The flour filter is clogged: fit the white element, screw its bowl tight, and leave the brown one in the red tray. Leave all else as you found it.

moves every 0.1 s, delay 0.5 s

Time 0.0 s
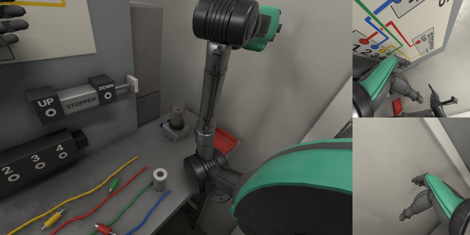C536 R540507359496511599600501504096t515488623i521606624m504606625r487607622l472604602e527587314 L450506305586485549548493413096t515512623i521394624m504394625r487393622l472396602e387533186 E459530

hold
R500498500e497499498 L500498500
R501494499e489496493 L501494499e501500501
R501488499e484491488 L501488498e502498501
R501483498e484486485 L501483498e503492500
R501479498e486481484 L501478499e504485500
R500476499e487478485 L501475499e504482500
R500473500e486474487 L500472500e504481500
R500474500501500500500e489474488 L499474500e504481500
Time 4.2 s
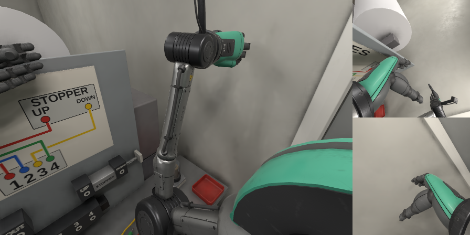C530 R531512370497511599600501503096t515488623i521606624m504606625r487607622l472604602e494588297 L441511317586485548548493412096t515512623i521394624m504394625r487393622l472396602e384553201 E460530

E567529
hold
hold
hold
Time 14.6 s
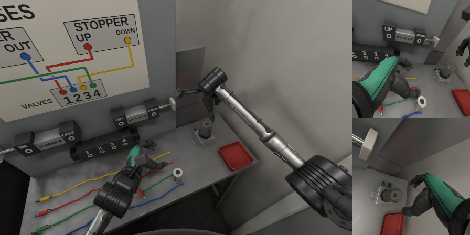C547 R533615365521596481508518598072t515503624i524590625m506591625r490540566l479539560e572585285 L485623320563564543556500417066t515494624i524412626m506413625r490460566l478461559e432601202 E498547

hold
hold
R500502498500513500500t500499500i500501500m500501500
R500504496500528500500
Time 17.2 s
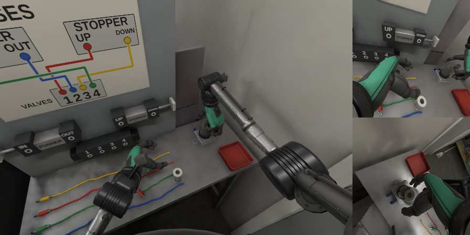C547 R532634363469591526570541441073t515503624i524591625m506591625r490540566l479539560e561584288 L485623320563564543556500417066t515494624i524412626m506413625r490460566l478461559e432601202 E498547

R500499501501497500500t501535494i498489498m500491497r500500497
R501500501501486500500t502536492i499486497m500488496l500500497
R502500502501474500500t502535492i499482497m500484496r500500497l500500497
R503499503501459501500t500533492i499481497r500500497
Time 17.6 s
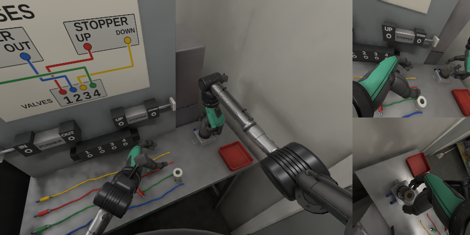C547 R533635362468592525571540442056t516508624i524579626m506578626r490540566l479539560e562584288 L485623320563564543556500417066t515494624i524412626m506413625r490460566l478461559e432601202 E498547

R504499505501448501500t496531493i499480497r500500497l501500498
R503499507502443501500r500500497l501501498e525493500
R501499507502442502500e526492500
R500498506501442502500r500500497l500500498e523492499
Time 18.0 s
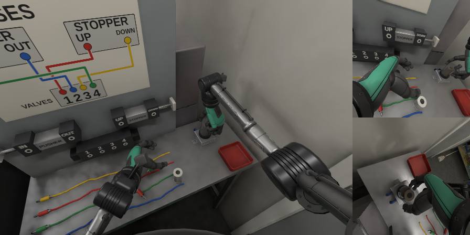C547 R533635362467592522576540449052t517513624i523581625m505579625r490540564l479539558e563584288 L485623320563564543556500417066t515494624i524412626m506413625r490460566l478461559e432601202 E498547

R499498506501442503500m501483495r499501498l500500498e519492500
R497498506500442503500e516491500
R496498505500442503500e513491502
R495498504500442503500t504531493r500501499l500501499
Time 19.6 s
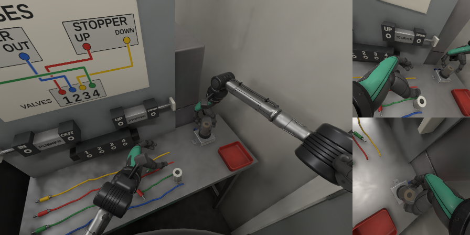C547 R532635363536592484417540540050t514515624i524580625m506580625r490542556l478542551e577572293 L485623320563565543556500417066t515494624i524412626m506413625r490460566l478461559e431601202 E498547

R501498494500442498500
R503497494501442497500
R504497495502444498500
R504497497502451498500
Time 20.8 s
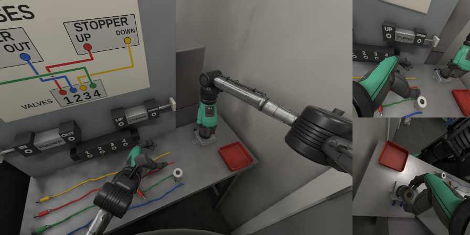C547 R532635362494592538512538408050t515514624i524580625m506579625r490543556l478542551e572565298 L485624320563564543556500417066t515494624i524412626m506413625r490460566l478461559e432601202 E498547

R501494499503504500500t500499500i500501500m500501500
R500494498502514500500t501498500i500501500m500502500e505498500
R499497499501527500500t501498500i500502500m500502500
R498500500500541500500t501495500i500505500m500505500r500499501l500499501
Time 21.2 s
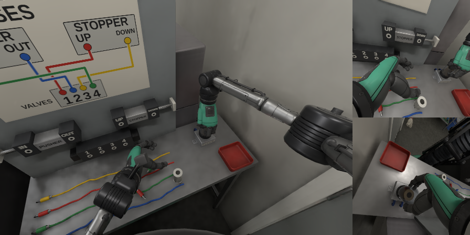C547 R532635362494592538512538408051t515514624i524581625m506579625r490543556l478542551e572565298 L485624320563564543556500417066t515494624i524412626m506413625r490460566l478461559e432601202 E498547

R496501501500552500500t501492500i500508500m500508500r500499502
R496500502500556500500t501492500i500506500r500498506l501498505
R497500503500557500500t500496500r500499504l501499504
R498499503500557500500t499500500r501498504l501498506
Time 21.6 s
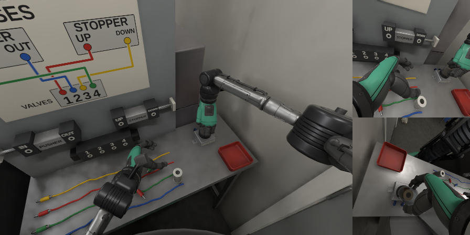C547 R532633362503592540494540409057t514510624i524583625m506582625r490543556l478542551e573565299 L485623321563564543556500417066t515494624i524412626m506413625r490460566l478461559e432601202 E498547

R499500503500557500500t500502500r500499505e509505495
R499500504500557501500l500499504
R500500505500557501500t500501500
R501499505500557500500r500500502
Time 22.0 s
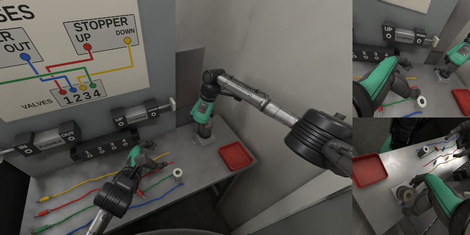C547 R532633363531591527431541440073t515502624i524590625m506589625r490541560l478540555e573568297 L485623320563564543556500417066t515494624i524412626m506413625r490460566l478461559e432601202 E498547

R502500504499557500500
R502500503500557500500
R503500503500557500500e509505493
R504500502500557500500
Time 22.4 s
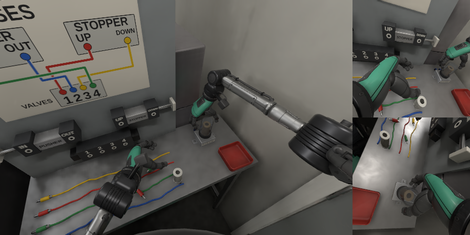C547 R532633363540591495409541511071t515504624i524590625m506590625r490540565l478539559e576570295 L485623320563564543556500417066t515494624i524412626m506413625r490460566l478461559e432601202 E498547

R504500501499557500500
R504500500499557500500
R504500499500557500500
R504501498500557500500
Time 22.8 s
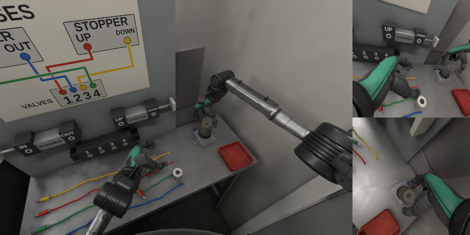C547 R532633364527591469440541569071t515504624i524590625m506590625r490540566l478539560e578573292 L485623320563564543556500417066t515494624i524412626m506413625r490460566l478461559e432601202 E498547

R503500498499558500500e492506498
R502500497499558500500
R502500496499557500500
R501501495499557500500
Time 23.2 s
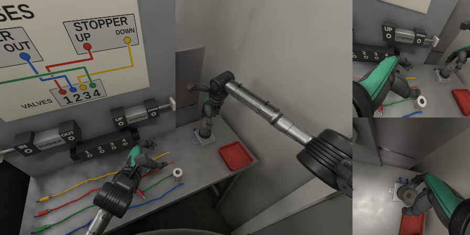C547 R533633364491591460520541589071t515504624i524590625m506590625r490540566l478539560e580576289 L485623320563564543556500417066t515494624i524412626m506413625r490460566l478461559e432601202 E498547

R500501495498557500500
R499501494498557500500
R498501494499555500500e480505501
R498501495499549499500
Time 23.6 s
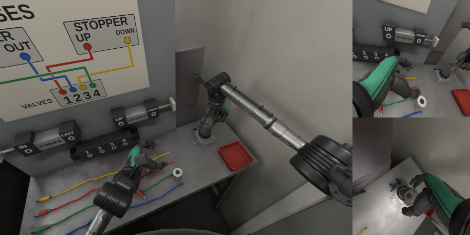C547 R533633364464591481580541544071t515504624i524590625m506590625r490540566l478539560e575580288 L485623320563564543556500417066t515494624i524412626m506413625r490460566l478461559e432601202 E498547

R498500497499539500500
R499500498499523500500
hold
hold
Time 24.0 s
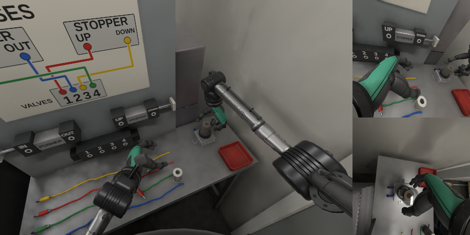C547 R533633363461591514586541471071t515504624i524590625m506590625r490540566l478539560e567583288 L485623320563564543556500417066t515494624i524412626m506413625r490460566l478461559e432601202 E498547

hold
Rt500507500i499494500m500494500
R500499501500499500500t500512500i499488500m500489500
Rt500513500i500487500m500488500
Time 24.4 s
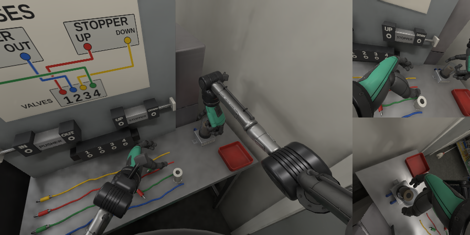C547 R533633362469591526570540441071t515504624i524590625m506590625r490540566l478539560e563584288 L485623320563564543556500417066t515494624i524412626m506413625r490460566l478461559e432601202 E498547

R500500500500499500500t500501500i500488500m500488500
R500500499500498500500t501505500i500498500m500499500
R500500500501496500500t501519498i499493499m500495498r500501498l501501498
R500500502501486500500t502533494i499489498m500491497r500500497
R501500502500474500500t502535492i499485497m500487496l501501497
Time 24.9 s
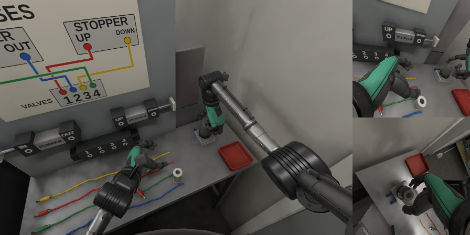C547 R533633363469591526570540441055t515511624i524581625m506581625r490540566l478539560e563583288 L485623320563564543556500417066t515494624i524412626m506413625r490460566l478461559e432601202 E498547

R502499503500460501500t502534492i499482497m500483496r500500497
R502499504501449501500i498481497r500500497l500500498e523494500
R502499505501444501500r500500497l500500498
R500499506501443502500r500500497l500500498
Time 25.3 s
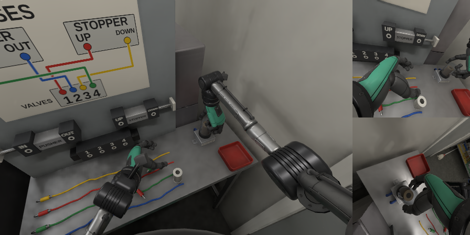C547 R533633363467592523576540448053t515512624i524580625m506580625r490540564l479540558e563583288 L485623320563564543556500417066t515494624i524412626m506413625r490460566l478461559e432601202 E498547

R499499506501443502500
R498499505501443502500r500501497l500501498
R497499505500443502500e516490502
R496498504500443502500
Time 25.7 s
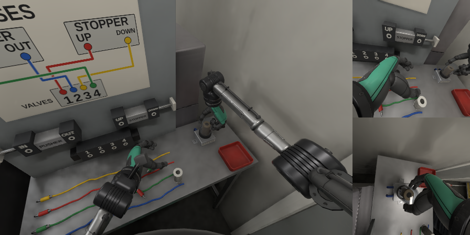C547 R533633363461592496592539508052t515514624i524581625m506581625r490540561l479540556e571581289 L485623321563564543556500417066t515494624i524412626m506413625r490460566l478461559e432601202 E498547

R495498503500443502500m500482495r500501498l500501498
R494498502499443502500
R494498501499443501500
R494498500499443501500r499501499
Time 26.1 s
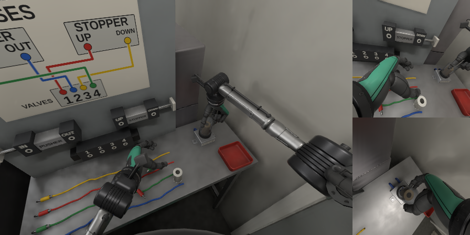C547 R533633364477592468556539573052t514514624i523580625m506581625r490541558l478541553e578578289 L485623321563564543556500417066t515494624i524412626m506413625r490460566l478461559e432601202 E498547

R494498499499443501500
R494498498499443500500
R495498497500443500500e492490510
R495498496500443499500e491490510
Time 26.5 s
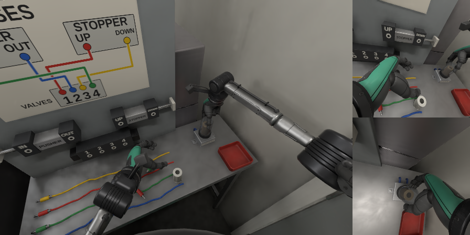C547 R532633364509592461483540590052t514514624i523580625m506581625r490541556l478542551e580574290 L485623320563565543556500417066t515494624i524412626m506413625r490460566l478461559e431601202 E498547

R496498495499443499500e489491510
R497498494499442499500
R498498494499442499500
R499498494500443498500
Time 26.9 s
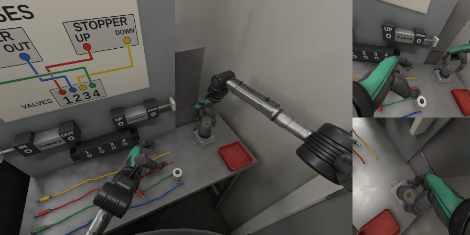C547 R532633363534592480422540548051t514514624i523580625m506580625r490542556l478542551e579572293 L485623320563565543556500417066t515494624i524412626m506413625r490460566l478461559e431601202 E498547

R500498494500443498500
R502498495500442498500
R503498495501442498500
R503498496502444498500e501491504
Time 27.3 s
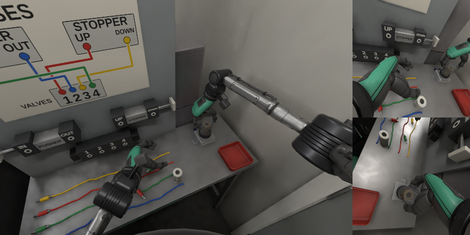C547 R532633363537592512412539474051t514514624i523580625m506580625r490542556l478542551e575568296 L485623320563565543556500417066t515494624i524412626m506413625r490460566l478461559e431601202 E498547

R503498498502451498500
R503498498501461498500
R502498499502477498500
hold
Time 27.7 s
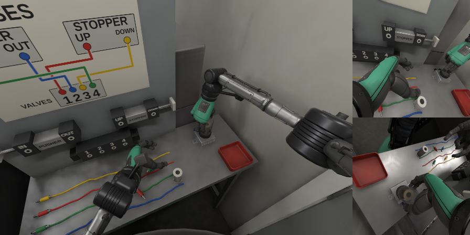C547 R532633362515592536460539417051t515514624i523580625m506580625r490542556l478542551e573566297 L485623320563564543556500417066t515494624i524412626m506413625r490460566l478461559e432601202 E498547

hold
hold
R501498499502501500500t502517498i499491499m500491498
Rt500499500i500500501m500499500
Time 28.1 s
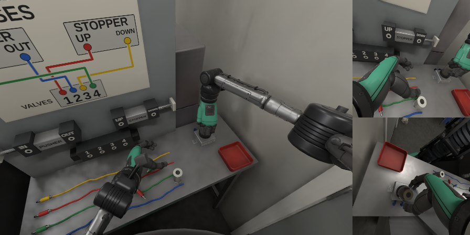C547 R532633362494592539511539409051t515514624i523580625m506580625r490542556l478542551e573564298 L485624320563564543556500417066t515494624i524412626m506413625r490460566l478461559e432601202 E498547

R501498499502502500500i500501500m500501500
R501499499502504500500t500499500i500501500m500502500
R499499500501514500500t500499500i500502500m500503500
R498500500501528500500t501498500i500503500m500503500
R497500500500543500500t501492500i500508500m500508500r500500503l501498502
R496500501500554500500t501490500r500499503l500499503
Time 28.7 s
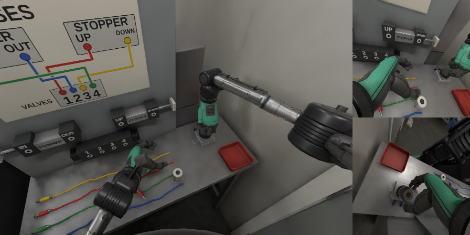C547 R532633362495592539512539409055t515511624i524582626m506580625r490542556l478542551e573564299 L485623320563564543556500417066t515494624i524412626m506413625r490460566l478461559e432601202 E498547

R496500502500559501500t500493500i500504500r500498507l501498506
R497500503500560501500t500499500i500501500
R498499504499560500500l500500503e507503496
R498500504499560500500t500502500r500500502l500500502
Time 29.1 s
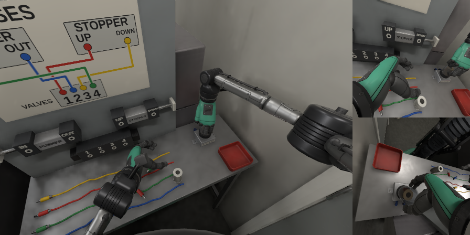C547 R532633362511591539477541411062t515508624i524585626m506585625r490542556l478541551e573566298 L485623320563564543556500417066t515494624i524412626m506413625r490460566l478461559e432601202 E498547

R499499505500560500500r500500502l500500502
R501500504500559500500
R502500504500559500500r500500502
R502500504500560500500
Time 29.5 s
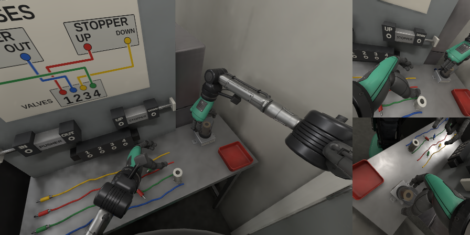C547 R532633363535591521422541452073t515502624i524590625m506590625r490540563l479539557e573568297 L485623320563564543556500417066t515494624i524412626m506413625r490460566l478461559e432601202 E498547

R503500503500560500500
R504500502500560500500
R504500501500560500500
R505500501500560500500e503505495
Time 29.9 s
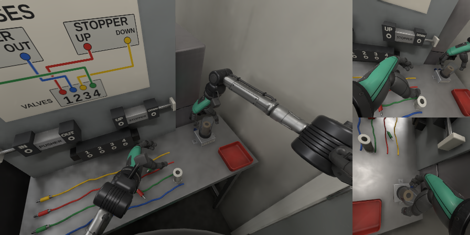C547 R532633363537591483417541538072t515503624i524590625m506590625r490540565l478539559e577571294 L485623320563564543556500417066t515494624i524412626m506413625r490460566l478461559e432601202 E498547

R505500500500560500500e500505497
R504500499499560500500
R503500497499560500500
R503500497499560500500
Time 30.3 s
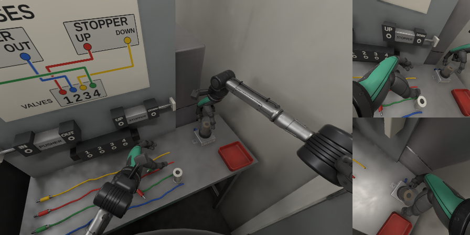C547 R532633364511591461476541588072t515503624i524590625m506590625r490540566l478539559e580574291 L485623320563564543556500417066t515494624i524412626m506413625r490460566l478461559e432601202 E498547

R502501495499560500500
R501501495499560500500
R500501495499559500500e481506501
R499501494498558500500
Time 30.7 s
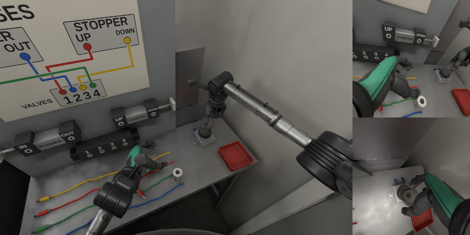C547 R533632364476591467553540575072t515503624i524590625m506590625r490540566l478539559e579577289 L485623320563564543556500417066t515494624i524412626m506413625r490460566l478461559e432601202 E498547

R498501495498551500500
R498501496499541500500
R499500498500524500500
hold
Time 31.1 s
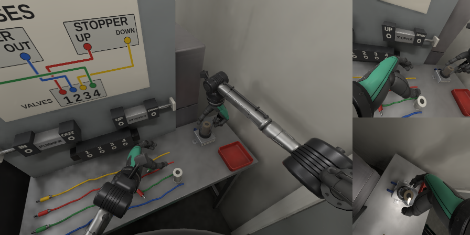C547 R533633363459591498591541507072t515503624i524590625m506590625r490540566l478539559e572581288 L485623320563564543556500417066t515494624i524412626m506413625r490460566l478461559e432601202 E498547

hold
hold
Rt500502500i500498500m500497500
Rt500508500i500492500m500492500
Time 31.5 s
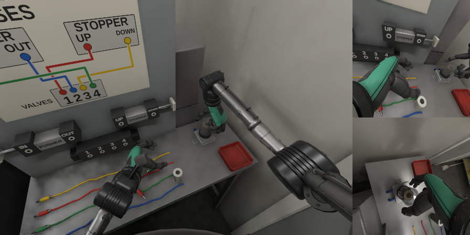C547 R533633363464591521579541455072t515503624i524590625m506590625r490540566l478539559e565583288 L485623320563564543556500417066t515494624i524412626m506413625r490460566l478461559e432601202 E498547

R499499500500499500500t500512500i500488500m500488500
R500499500500498500500t500511500i500488500m500488500
Rt500499500i500488500m500489500
R500500500500497500500t500510499i499496499m500497499r500500499
R500500501500486500500t501524496i499491498m500492497r500500497l501500498
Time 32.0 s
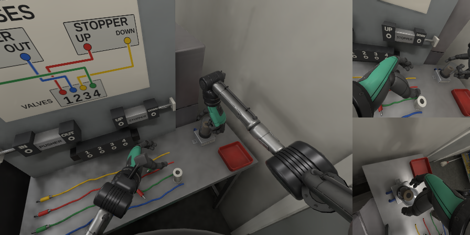C547 R533633363465591521579541454067t515505624i524587625m506587625r490540566l478539559e565583288 L485623320563564543556500417066t515494624i524412626m506413625r490460566l478461559e432601202 E498547

R500499503500472500500t502537493i499488498m500489496
R501499504501457500500t501533493i499485498m500487496r500500497l501501497
R501499505501446501500t501534492i499482497m500482495r500500497e523492501
R501499506501441501500i498481497l501500498e524490502
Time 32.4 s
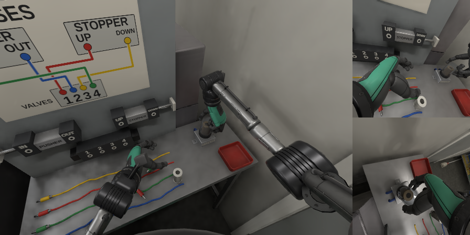C547 R533633362464591520580541456055t515509625i524579626m506578626r490540566l478539559e565583288 L485623320563564543556500417066t515494624i524412626m506413625r490460566l478461559e432601202 E498547

R499499506501441501500t503532493r500500497l500500498e521491501
R498498505500441502500l500500498e517491500
R497498505500440502500e515491501
R496498504500440502500r500501497l500501498e512490502
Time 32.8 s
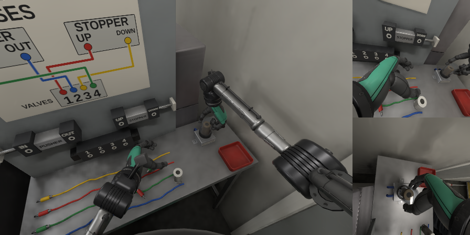C547 R533633363460592496591540507051t515514624i524581625m506581625r490540562l479540556e572581289 L485623320563564543556500417066t515494624i524412626m506413625r490460566l478461559e432601202 E498547

R495498503500440502500
R494498502500440501500
R494498501500440501500t504533492r500501499l500501498
R494498500500440501500
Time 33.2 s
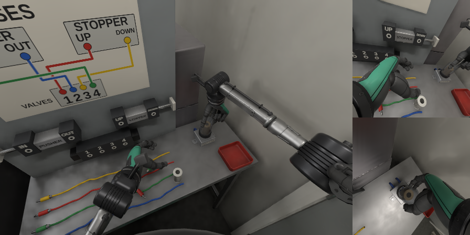C547 R533633363478592467553540575051t514514624i524580625m506580625r490540560l479540554e578577290 L485623320563564543556500417066t515494624i524412626m506413625r490460566l478461559e432601202 E498547

R494498499499441501500
R494498497499441500500r500501499
R495498496499440500500
R496498495500439499500
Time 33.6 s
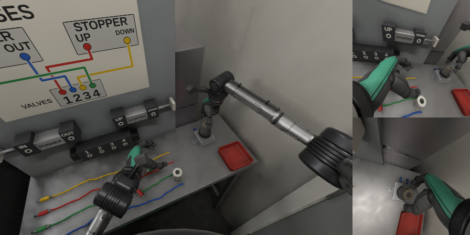C547 R532633364512592462476540588051t515514624i524580625m506580625r490541557l478541552e580573291 L485623321563564543556500417066t515494624i524412626m506413625r490460566l478461559e431601202 E498547

R496498494500440499500e489490510
R498498494499440499500
R499498494499440498500
R500498494500440498500
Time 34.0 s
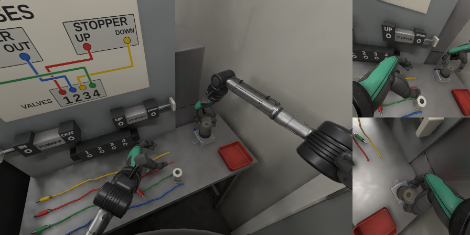C547 R532633363536592484417540539051t516514624i524580625m506580625r490542556l478542551e578571293 L485623320563565543556500417066t515494624i524412626m506413625r490460566l478461559e431601202 E498547

R501498495501440498500
R503498495501440498500
R504498496501441498500
R503498497501448498500e502492504
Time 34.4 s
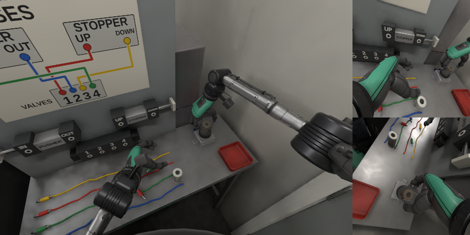C547 R532633363536592518417540461051t516514624i524580625m506580625r490542556l478542551e574568296 L485624320563565543556500417066t515494624i524412626m506413625r490460566l478461559e431601202 E498547

R504499501501459498500t501530493i498480497m500481495r500501500
R503498503498476499500
R502497503496491499500
R500496503497499499500
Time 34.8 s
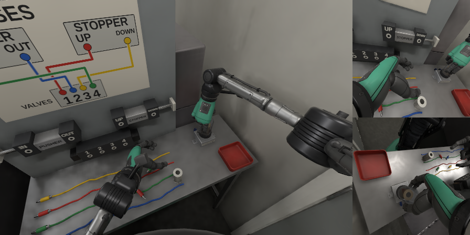C547 R532633362509592539476540411049t516516624i524580625m506580625r490542556l478542551e573566298 L485623320563564543556500417066t515494624i524412626m506413625r490460566l478461559e432601202 E498547

R499497502498501499500
hold
hold
hold
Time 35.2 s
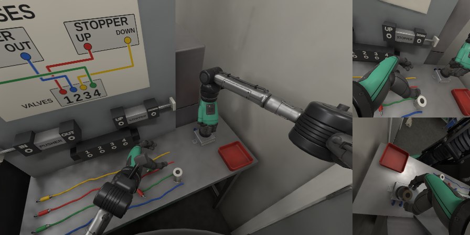C547 R532631362494593537513537408046t515518624i524579626m506578625r490543556l478542551e572563300 L485623320563564543556500417066t515494624i524412626m506413625r490460566l478461559e431601202 E498547

R500497502496500499500
R500493503493500499500
R499486502495500500500t504529493m499485495
R499480500498500500500
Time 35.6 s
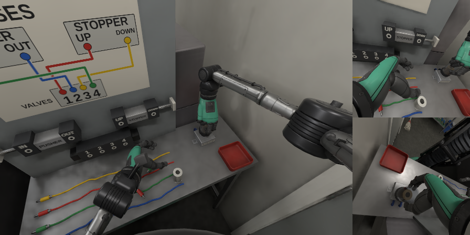C547 R532631363495594534513535407046t515517624i524579626m506577625r490543556l478542551e570562300 L485623321563564543556500417066t515494624i524412626m506413625r490460566l478461559e432601202 E498547

R500470499
R501463499
R501466499
R500475500
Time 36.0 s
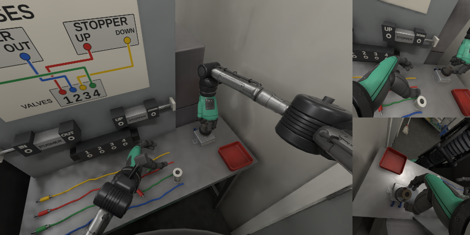C547 R532628363496596528513528405046t515517624i524579626m506577625r490543556l478542551e566560302 L485623320563564543556500417066t515494624i524412626m506413625r490460566l478461559e432601202 E498547

R499488500
hold
hold
R500499500
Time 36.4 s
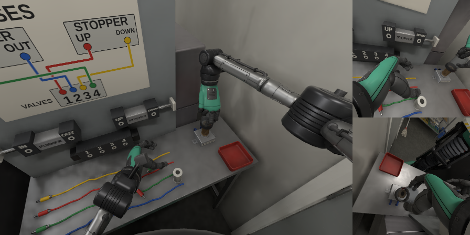C547 R532614363496596528513528405046t515517624i524579626m506577625r490543556l478542551e569556303 L485623320563564543556500417066t515494624i524412626m506413625r490460566l478461559e431601202 E498547

R500498500 L501500501
R501494501501500500500 L506501505
R502488503502500500500 L514504511e503507517
R504478506504500501500e510484502 L525508521500501500500e500511534
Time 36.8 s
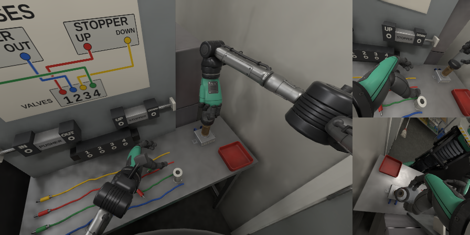C547 R532612363496596528513528405046t515517624i524579626m506577625r490543556l478542551e569555303 L485623320563564543556500417066t515494624i524412626m506413625r490460566l478461559e432601202 E498547

R505470508505500501500e513479502 L534512531e500513549
R506464509506500501500e513478501 L541514536500501500500e501511560
R506462509506500501500e512477501 L543514538500502500500e501506566
R506462509506500501500e510478500 L543514538e504500568
R505466507506500501500e508483500 L542514538500501500500e513496562
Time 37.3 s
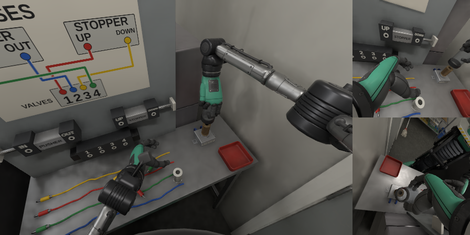C547 R533608364496595530513530406046t515517624i524579626m506577625r490543556l478542551e571552304 L489625324564564543556500417066t515494624i524412626m506413625r490460566l478461559e433604210 E498547

R504474505504500501500 L538513535500502500500e522495548
R503483503503500501500 L534510531500503500500
R501492502 L527507526500504500500
R500497500 L521505522500505500500
